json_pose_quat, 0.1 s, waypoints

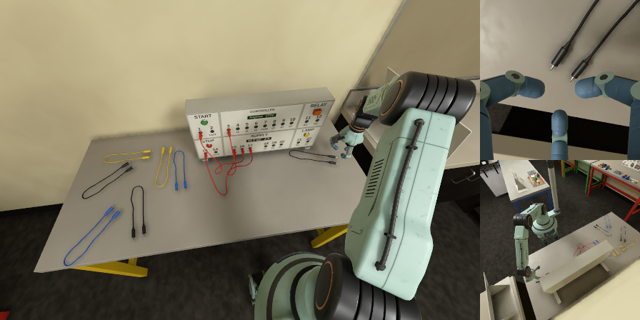R 493 -354 88, -3 -3 -100, 95 -31 -2, 34, tips 0 -25 133, 22 13 133, -22 12 132. Base. Head -9 54. Camera 40 198 762, 58 -9 -81, -15 -99 0
{"arm": {"position": [0.493, -0.354, 0.088], "rotation": [0.004, 0.808, 0.589, -0.020], "gripper": 0.034, "thumb": [0.000, -0.025, 0.133], "index": [0.022, 0.013, 0.133], "middle": [-0.022, 0.012, 0.132]}, "base": [0.000, 0.000, 0.000], "head": [-0.151, 0.949]}

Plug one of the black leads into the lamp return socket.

{"arm": {"position": [0.494, -0.356, 0.068], "rotation": [-0.003, 0.823, 0.568, -0.002]}, "base": [0.000, 0.001, 0.000], "head": [-0.148, 0.948]}
